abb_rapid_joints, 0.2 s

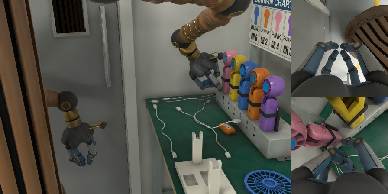R joints -5 81 -115 70 53 -77 -62, 794 105 903, 54 -28 -80, -70 37 -60, 0, tips 0 35 115, 22 0 179, 0 -7 139, -22 0 179. L joints -34 -54 11 127 5 -66 137, 205 281 670, 16 0 -99, 34 -94 6, 16, tips 0 18 179, 18 0 178, 0 -18 179, -17 0 178. Torso joints 422. Base. Camera -193 -755 1386, 52 76 -38, 81 -58 -4
T_ROB_R: MoveAbsJ [-4.7,81.4,-115.4,70.1,53.2,-77.1,-62.4], vmax, fine, tool0;
T_ROB_R: g_MoveTo 0.0;
T_ROB_R: Set_thumb [0.0,35.2,114.7];
T_ROB_R: Set_index [22.2,0.1,178.7];
T_ROB_R: Set_middle [0.0,-6.8,139.4];
T_ROB_R: Set_ring [-22.1,-0.2,178.8];
T_ROB_L: MoveAbsJ [-34.4,-53.8,11.1,127.2,5.1,-65.8,136.6], vmax, fine, tool0;
T_ROB_L: g_MoveTo 15.8;
T_ROB_L: Set_thumb [0.0,17.5,178.5];
T_ROB_L: Set_index [17.5,0.0,178.5];
T_ROB_L: Set_middle [0.0,-17.9,178.9];
T_ROB_L: Set_ring [-17.4,0.0,178.3];
Set_torso [422.0];
Set_base [0.0,0.0,0.0];

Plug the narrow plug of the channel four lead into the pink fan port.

T_ROB_R: MoveAbsJ [-4.8,81.4,-115.4,70.4,53.1,-77.3,-62.1], vmax, fine, tool0;
T_ROB_R: Set_thumb [0.0,34.1,121.1];
T_ROB_R: Set_index [21.9,0.1,178.5];
T_ROB_R: Set_middle [0.0,-13.6,129.4];
T_ROB_R: Set_ring [-22.5,-0.2,178.6];
T_ROB_L: g_MoveTo 15.7;
T_ROB_L: Set_thumb [0.0,17.4,178.5];
T_ROB_L: Set_index [17.8,0.0,178.6];
T_ROB_L: Set_middle [0.0,-17.8,178.6];
T_ROB_L: Set_ring [-17.7,0.0,178.4];
